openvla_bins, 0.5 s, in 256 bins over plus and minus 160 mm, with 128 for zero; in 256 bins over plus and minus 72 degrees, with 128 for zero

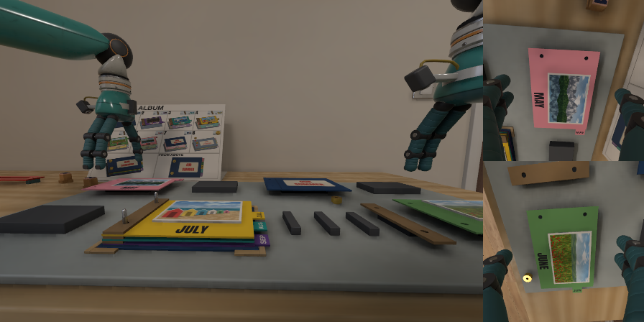R 300 10 227, 0 99 10, 7 -10 99, 126, tips 0 -72 146, 12 71 147, -12 72 146. L -284 -6 405, -1 100 10, 1 -10 100, 126, tips 0 73 145, 12 -71 147, -12 -71 147. Base. Head 1 6. Camera 118, 0 -99 -10

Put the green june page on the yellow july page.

132 137 129 130 128 130 255 128 128 128 128 128 128 128 128 128 128 128 128 128 128 128 255 128 128 128 128 128 128 128 128 128 128 128 128 128 128
